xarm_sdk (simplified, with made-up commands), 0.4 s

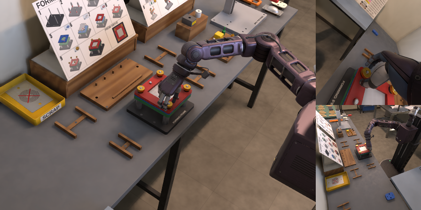R 532 -33 114, 0 0 -100, 15 99 0, 38, tips 12 14 104, 20 65 106, 5 65 105, -8 34 55, -18 33 50. Base. Camera 83 892 1080, 34 -64 -69, -82 -56 11
arm.set_servo_cartesian([531.8, -33.4, 113.8, 179.9, 0.2, 171.3])
arm.set_gripper_position(406)
arm.move_thumb(12.4, 13.9, 104.3)
arm.move_index(20.4, 65.2, 105.6)
arm.move_middle(4.9, 64.8, 105.0)
arm.move_ring(-7.9, 33.8, 55.1)
arm.move_little(-17.7, 32.8, 49.7)
base.move(0.0, 0.0, 0.0)

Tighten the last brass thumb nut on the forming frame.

arm.set_servo_cartesian([532.0, -33.5, 113.9, 180.0, 0.2, 171.3])
arm.set_gripper_position(196)
arm.move_thumb(12.5, 21.9, 104.4)
arm.move_index(20.2, 54.5, 105.7)
arm.move_middle(4.9, 55.8, 105.1)
arm.move_ring(-8.9, 33.8, 55.1)
arm.move_little(-17.7, 32.8, 50.7)
